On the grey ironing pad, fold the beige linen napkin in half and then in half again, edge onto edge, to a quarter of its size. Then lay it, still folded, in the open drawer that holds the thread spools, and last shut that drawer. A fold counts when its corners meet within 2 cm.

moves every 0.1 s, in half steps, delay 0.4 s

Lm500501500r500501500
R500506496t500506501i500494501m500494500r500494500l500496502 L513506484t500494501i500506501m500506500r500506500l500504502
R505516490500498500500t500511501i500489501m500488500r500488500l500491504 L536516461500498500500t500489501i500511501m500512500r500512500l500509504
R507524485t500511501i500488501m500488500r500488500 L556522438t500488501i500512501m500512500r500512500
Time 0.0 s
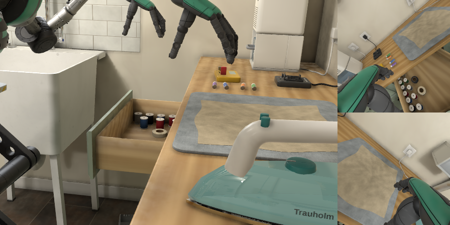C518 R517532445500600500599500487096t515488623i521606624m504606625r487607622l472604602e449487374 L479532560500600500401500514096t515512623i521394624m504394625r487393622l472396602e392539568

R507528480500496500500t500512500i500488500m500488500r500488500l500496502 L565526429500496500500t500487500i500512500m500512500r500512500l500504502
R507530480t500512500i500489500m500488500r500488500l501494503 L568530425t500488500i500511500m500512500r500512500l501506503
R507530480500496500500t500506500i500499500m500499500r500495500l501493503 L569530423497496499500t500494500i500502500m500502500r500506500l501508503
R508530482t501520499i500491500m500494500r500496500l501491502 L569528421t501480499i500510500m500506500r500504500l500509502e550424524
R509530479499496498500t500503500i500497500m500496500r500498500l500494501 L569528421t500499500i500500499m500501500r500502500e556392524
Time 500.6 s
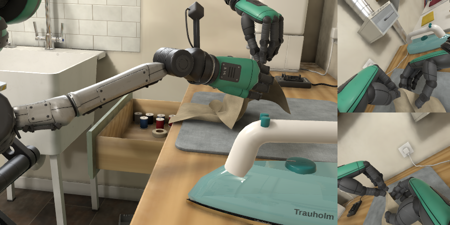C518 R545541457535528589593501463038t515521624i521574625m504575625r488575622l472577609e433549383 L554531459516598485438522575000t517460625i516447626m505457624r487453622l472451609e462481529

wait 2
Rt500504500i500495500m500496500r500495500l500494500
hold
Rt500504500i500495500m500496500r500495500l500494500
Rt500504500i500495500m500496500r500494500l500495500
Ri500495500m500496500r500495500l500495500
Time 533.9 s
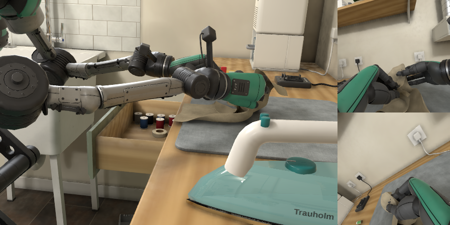C518 R552550474529521593595501470000t518538625i522553626m503551625r488547622l473549609e441541394 L533556480565561454425562477000t514459626i523449626m504452626r488453622l472451609e413560543

hold
R496490500497498499500 L505486507509504501500
R492480496494496500500 L509472512518508502500
R490472497493494503500 L513462517524510502500
R487470499493492503500 L515462518527512503500
R486470497492492501500 L515458518527512503500
R486472497492492501500 L515458518527512503500
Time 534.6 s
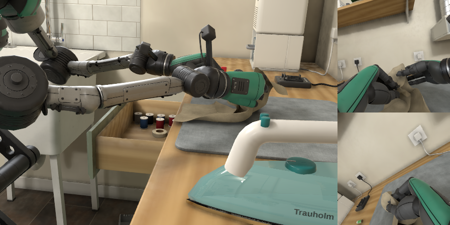C518 R551549473529522593596501470000t518538625i522553626m503552625r488547622l473549609e441541393 L534554481564563455425563480000t514459626i523449626m504452626r488453622l472451609e414559544

R489472498492492501500 L515458516527512503500
R489468498494492500500 L515458518527512503500
R489470498493494498500 L515458516523512504500
R487472499494494496500 L516456513522512507500
R489474500493494494500 L514454510521512509500
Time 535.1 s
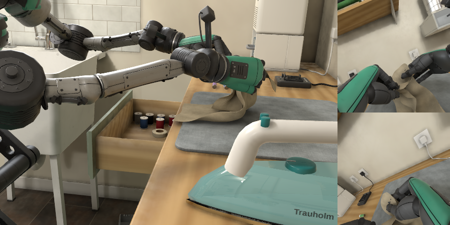C518 R547542473522529593597501476000t518538625i522553626m503552625r488547622l473549609e442538388 L538545486558574466422563502000t514459626i523450626m504452626r488453622l472451609e425542557

R491476499493494494500 L516454509519512512500
R491474499494494496500 L515454507518510513500
R491474499496494495500e502492493 L515454505517510511500
R491478499496494495500e502494493 L510460505516510509500
R493482498497496497500e502494493 L508466505513508506500
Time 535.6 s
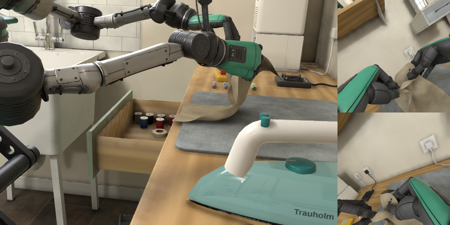C518 R545536473519534592598497481000t518538625i522553626m503552625r488547622l473549609e443535384 L541535490552582475420557521000t514459625i523450626m504452626r488453622l472451609e433527562

Re502496495 L505480502508506504500
L503490501503502501500
hold
hold
hold
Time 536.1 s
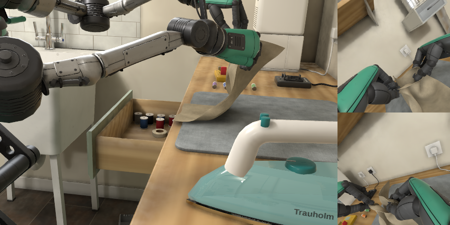C518 R542530472516537591599492486000t518538625i522552626m503552625r488547622l473549609e444533382 L544525492541590484418544536000t514459625i523450626m504451626r488453622l472451609e441520559

hold
hold
hold
hold
hold
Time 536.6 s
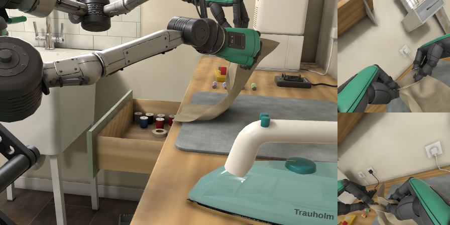C518 R543530472516537591599493486000t518538625i522552626m503552625r488547622l473549609e444533382 L544524493541590484418544536000t514459625i523450626m504451626r488453622l472451609e441520558

hold
hold
R509504501497494497500 L512498498501494504500
R520506501493490494500 L526498495504486509500
R527508498493488492500 L535498491503482514500
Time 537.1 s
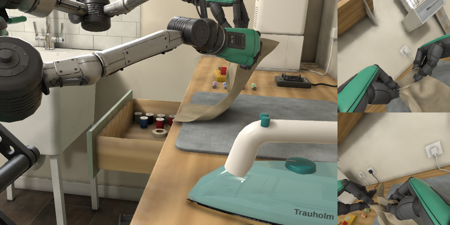C518 R543530472516537591599493486000t518538625i522552626m503552625r488547622l473549609e444533382 L544524493541590484418544536000t514459625i523450626m504451626r488453622l472451609e441520558

R529512498492488490500 L537500490503480514500
R530512500492486490500 L537500490504480511500
R528512500490488491500 L537498490504480511500
R525512499493488492500 L533498492504482511500
R519510499493490492500 L528498494504484509500
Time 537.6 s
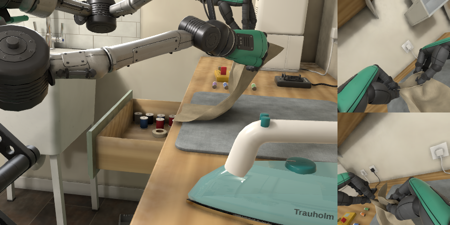C518 R547532472511540591599488493000t518538625i522552626m503552625r488547622l473549609e446529383 L549524492536593489412537528000t514459625i523450626m504451626r488453622l472451609e447520553

R511506500
L504498499
hold
hold
hold
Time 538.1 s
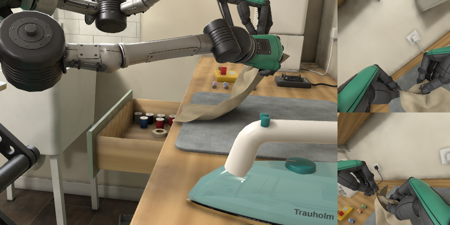C518 R553535472506545589598480504000t518538625i522553626m503552625r488547622l473549609e449525394 L558525490527596497405528514000t514459625i523450626m504451626r488453622l472451609e456518542

hold
hold
hold
hold
R496500500499498498500 L496498501
R484500497490494491500 L481504501497502493500
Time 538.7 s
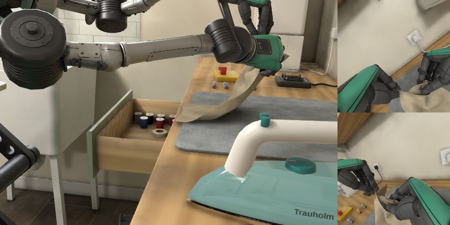C518 R553535472506546589598480504000t518538625i522553626m503552625r488547622l473549609e449524395 L558524490528596497405528514000t514459625i523450626m504451626r488453622l472451609e457518541

R468502495483492483500 L463508499496506484500
R457502493477488479500 L450512497496508478500
R451502495476486475500 L444514498495508476500e446518561
R451502495474486476500e490504444 L444518498493508475500e442512560
R453508494474486476500e489500449 L445522497493510477500
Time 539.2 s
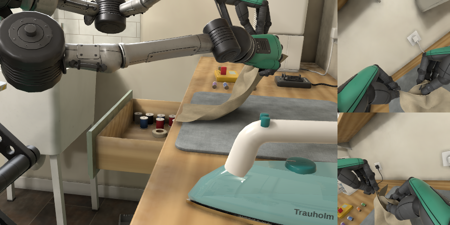C518 R552535472506548588597478506000t518538625i522553626m503552625r488547622l473549609e449525394 L556525490530595496406530514000t514459625i523450626m504451626r488453622l472451609e456518542

R455510493477488472500 L445526495493510477500
R457518493482490468500 L445532495493510477500
R459524492484492468500 L445538497492510478500
R461528493485494467500 L447542496492510478500
R464530494487494466500e478516465 L449548496492510478500
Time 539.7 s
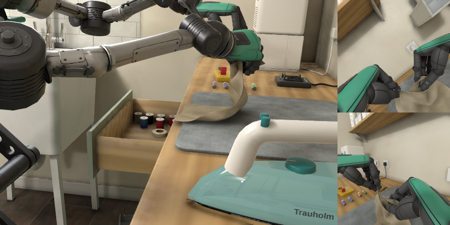C518 R540538470510566575588460524000t518538625i522553626m503552625r488547622l473549609e446527380 L543530489550586489417552520000t514459626i523450626m504452626r488453622l472451609e442523557

R464530494487494466500e480510465 L451550495492510479500
R464532494485494467500e480510469 L454552496493508481500
R464536494487494466500e476520475 L459554498493506481500
R464544496490496467500e467540485 L463556499494502483500e448548494
R464552496493500471500e456560495 L466558500497500486500
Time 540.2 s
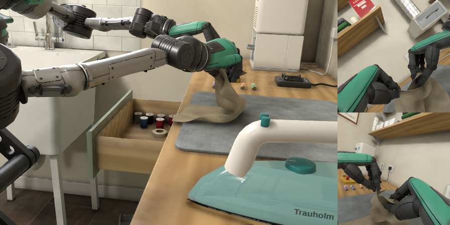C518 R530545468526570566572440535000t519538625i522553626m503552625r488547622l473549609e441532370 L530540487566572479431569523000t514459626i523450626m504452626r488453622l472451609e427527566

R468556495498502471500e449568506 L472552500498500488500
R472556493498502473500 L477548500496500491500
R477548496498502477500 L479540501497498493500
R484538497498502484500 L484532502497498493500
R492522496 L493516503
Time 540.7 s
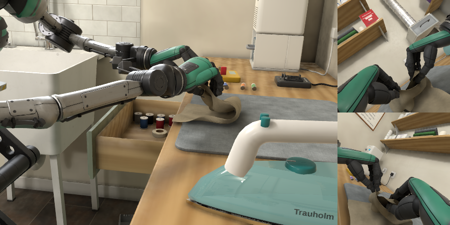C518 R522554467543566561553427542000t519538625i522553626m503552625r488547622l473549609e433541365 L521552485574562474442579522000t514459626i523450626m504452626r488453622l472451609e413537566

hold
R503502497500500500500
hold
hold
hold
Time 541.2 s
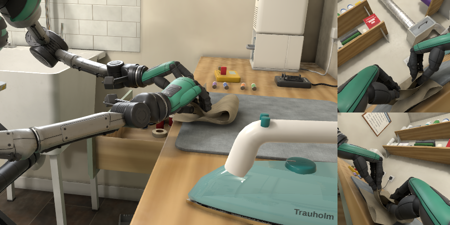C518 R517564466555558560540419542000t519538625i522553626m503552625r488547622l473549609e423552367 L517562485578556472448583520000t514460626i523450626m504452626r488453622l472451609e403549559

hold
R496504495499502498500 L497500497
R491508493501504497500 L491502493
R488510492503506497500 L488504490
R488508492503506497500 L488502490
R487510494503504497500 L490502491
R487508494504504499500 L491504493
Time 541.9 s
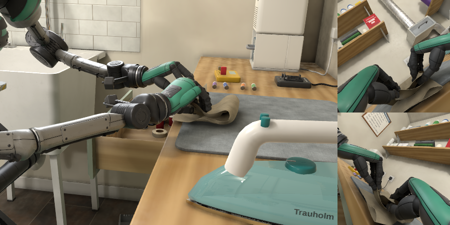C518 R517565466555558560540418542000t519538625i522553626m503552625r488547622l473549609e422553367 L517562485578556472448583520000t514460626i523450626m504452626r488453622l472451609e402549559

L494502496
L497500497
R500502500
hold
hold
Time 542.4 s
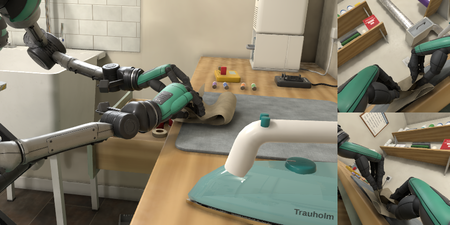C518 R514567465560554560539416537000t519538625i522553626m503552625r487548622l473549609e415559369 L514564482578556472448583520000t514460626i523450626m504452626r488453622l472451609e401550558

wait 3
R500498500t499522491i498485494l499501500
R503494501t498513495i499492497m501500499r500505500l498505501
R503492501t497499498i499507500m501508500r499515501l499511501
R503492503t496490499i499512499m500513500r500517500l500517500
R503492503t496488500i499514499m500512500
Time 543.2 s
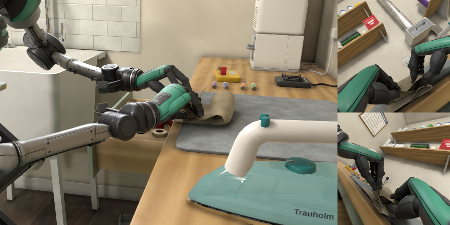C518 R514567464560554559539416537000t519538625i522553626m503552625r487548622l473549609e414559370 L513564482578556472448583520000t514460626i523450626m504452626r488453622l472451609e401551558

R503492503t498488501i500508499m500507500
R503492501m500502500l501503500
R501492502t499496500r500501500
R501494502t499498500
Rt499500500
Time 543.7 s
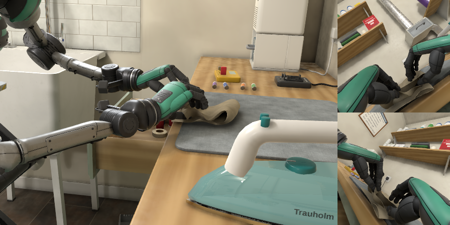C518 R514566465560554559539416537017t516531624i521563626m504564625r487564622l472565610e415559370 L514564482578556472448583520000t514459626i523450626m504452626r488453622l472451609e401551558

R495498498t500502500
R490498495t501503500
R482498492
R478496491
R475496490
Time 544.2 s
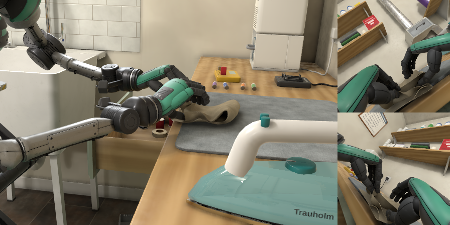C518 R515564465560554559539416537026t514525624i521566625m504566625r487566622l473568610e416559370 L513564482578556472448583520000t514459626i523450626m504452626r488453622l472451609e401551558

R472496487
R465496486
R460494485
R457492482
R454488479498500501500
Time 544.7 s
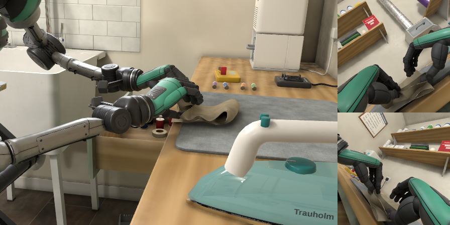C518 R510564463560554559539416537023t515528624i521566625m504566625r487566622l473568610e411560368 L513564482578556472448583520000t514459626i523450626m504452626r488453622l472451609e401551558

R454478468492500507500
R459466458486500514500
R466460455484500519500
R474464460484500519500
R486476475489500511500
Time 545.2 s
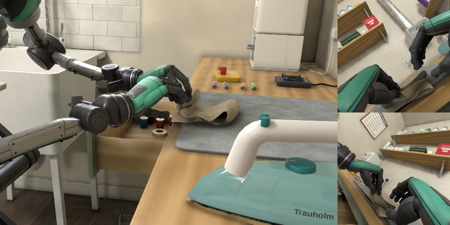C518 R500562459560554559539416537023t515528624i521566625m504566625r487566622l473568610e401562363 L513564482578556472448583520000t514459626i523450626m504452626r488453622l472451609e401551558

hold
hold
hold
hold
L508492505500496496500
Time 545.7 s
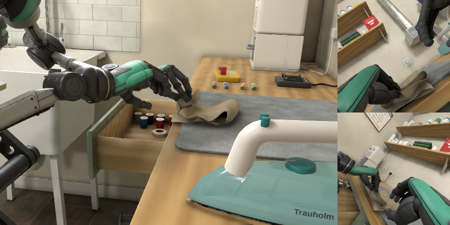C518 R491554449552568551550427547023t515528624i521566625m504566625r487566622l473568610e398557352 L513564482578556472448583520000t514459626i523450626m504452626r488453622l472451609e400551558

L518484513499490492500
L525478514496486491500e505516485
L525478514496486489500e508516482
L525478514496484489500e507520478
L525480516498484488500
L526490518498480484500
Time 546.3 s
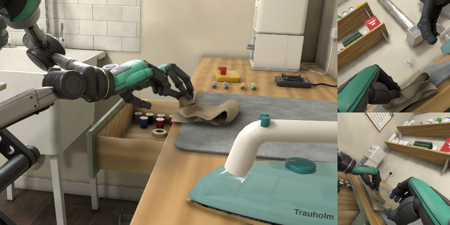C518 R491554449552569551549427547023t515528624i521566625m504566625r487566622l473568610e398556352 L515562483581554475450584518000t514459626i523450626m504452626r488453622l472451609e400552557

L523500521497476480500
L516512520497476480500
L507518519497480482500
L493524515499486485500
L483526513499492492500
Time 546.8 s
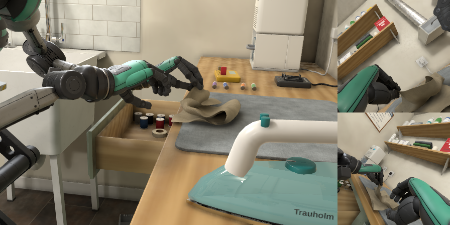C518 R491554449552569551549427547023t515528624i521566625m504566625r487566622l473568610e398557352 L521557487588545484456589510000t514459626i523450626m504453626r488453622l472451609e402557550

L480526510500494496500
L485522510
L491514505499498498500
hold
hold
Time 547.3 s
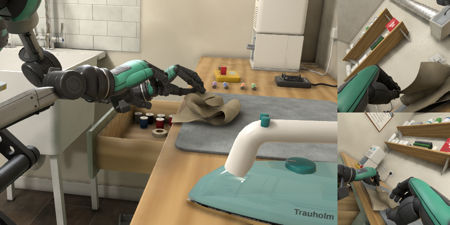C518 R491554449552569551549427547023t515528624i521566625m504566625r487566622l473568610e399557352 L523561493595530498470595501000t514459626i523450626m504453625r488453622l472451609e400562544

hold
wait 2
L497500499
L487498499500504504500
L477496496501506508500
L470494494502508510500
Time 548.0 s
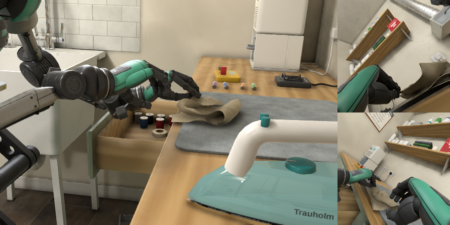C518 R491554449552569551549427547023t515528624i521566625m504566625r487566622l473568610e398557352 L521564494596529500471596501000t514459626i523450626m504453625r488453622l472451609e399562544

L468494495502508510500
L467496497501508508500
L468500499501506508500
L468502501500504506500
L468502501500504506500
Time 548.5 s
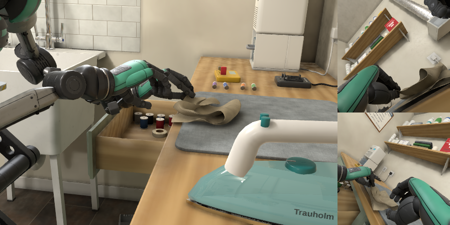C518 R491554449552569551549427547023t515528624i521566625m504566625r487566622l473568610e399557352 L516564493594534496466594502000t514459626i523450626m504453625r488453622l472451609e396560547

L470502500500504506500
L477502500
L485500501501502502500
hold
hold
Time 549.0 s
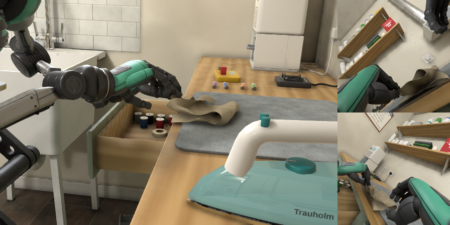C518 R491554449552569551549427547023t515528624i521566625m504566625r487566622l473568610e399557352 L507564493591541492460591505000t514459626i523450626m504453625r488453622l472451609e389556552

hold
L499500498
hold
R499502503502500499500t500496500i500504500m500504500r500504500l500504500
R502514516506496493500t500491500i500509500m500509500r500509500l500510500
R503526531512494487500t500486500i500513500m500513500r500511500l500513500
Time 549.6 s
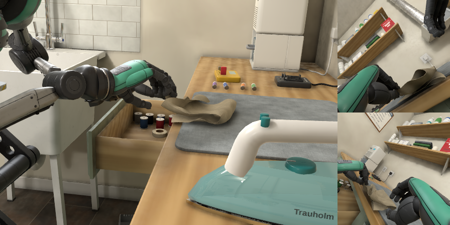C518 R491554449552569551549427547023t515528624i521566625m504566625r487566622l473568610e398557352 L505565493590542491458591506000t514459626i523450626m504453626r488453622l472451609e387554554

R502532540517492483500m500510500r500510500l500510499
R502534544519492482500
R505532543519492482500l500502500
R508530544518492485500
R516522543516494485500
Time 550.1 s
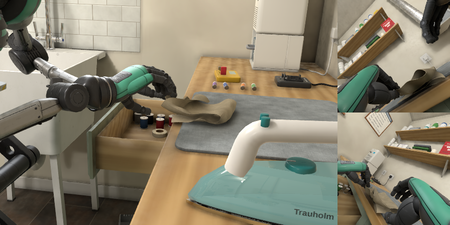C518 R492558453554562556544422544045t515517624i521577625m504577625r487576622l473580610e398558354 L505565492590542491458591506000t514459626i523450626m504453626r488453622l472451609e387554554

R523512543514496486500
R526506540511496489500
R526502535509498495500
R521500528
R514500520
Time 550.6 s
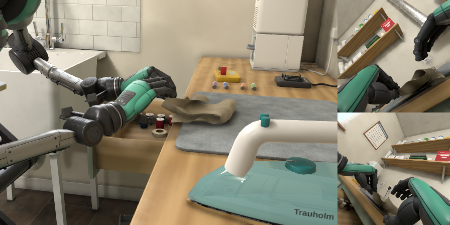C518 R495564465558544569529410533052t515513624i521580625m504580625r487580622l472583609e403561361 L505565492590542491458591506000t514459626i523450626m504453626r488453622l472451609e387554554

R508498510
R503498503
hold
hold
R499500498t500506500i500495500m500495500r500495500l500496500
